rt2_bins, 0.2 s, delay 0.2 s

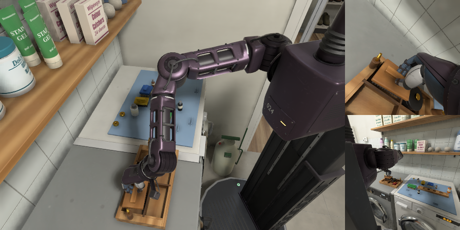R 563 -6 934, 1 1 -100, 91 -41 0, 13, tips 13 25 104, 21 50 105, 6 51 105, -9 36 47, -18 35 43. Base. Camera 520 323 1603, -18 -67 -72, -96 27 -1

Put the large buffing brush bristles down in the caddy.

0 128 128 122 129 128 124 255 128 128 128 128 128 128 128 128 128 128 128 128 128 128 128 128 128 128
